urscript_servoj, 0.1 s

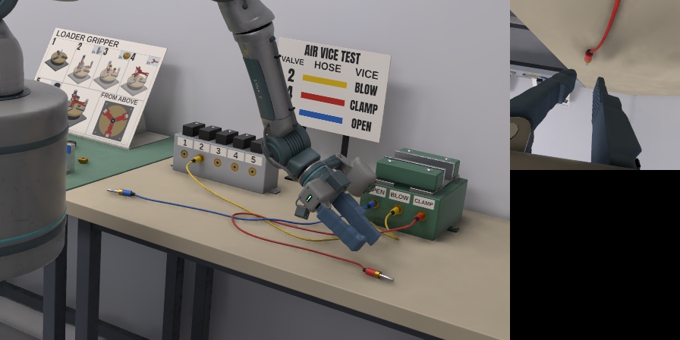R joints 25 79 78 79 -50 -21, 579 -457 67, 4 -84 -54, 100 -1 9, 31. Torso joints 415. Camera -696 -1135 607, 76 58 -29, 62 -78 9
servoj([0.4306, 1.3748, 1.3634, 1.3758, -0.8722, -0.3643])
rq_move(166)
set_torso([0.415])

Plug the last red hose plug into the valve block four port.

servoj([0.4539, 1.4170, 1.3177, 1.3496, -0.8627, -0.3602])
